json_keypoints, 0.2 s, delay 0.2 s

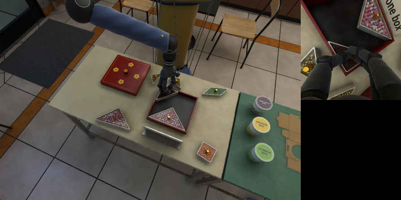R 633 -112 863, 45 1 -89, 55 -79 27, 0, tips 0 -9 174, 15 1 174, -15 19 178. Base. Camera 1228 -214 1817, -48 -1 -88, -1 100 0
{"arm": {"points": [579.6, -113.4, 970.6, 627.8, -104.2, 860.7, 638.9, -120.0, 866.0], "thumb": [0.0, -9.0, 174.5], "index": [15.2, 0.7, 174.4], "middle": [-15.2, 19.0, 178.3]}, "base": [0.0, 0.0, 0.000]}

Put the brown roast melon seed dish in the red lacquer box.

{"arm": {"points": [579.7, -114.1, 967.5, 627.9, -104.8, 857.5, 638.9, -120.6, 862.8], "thumb": [0.0, -6.9, 173.5], "index": [15.2, 0.3, 174.0], "middle": [-15.2, 16.6, 177.3]}, "base": [0.0, -0.1, 0.000]}
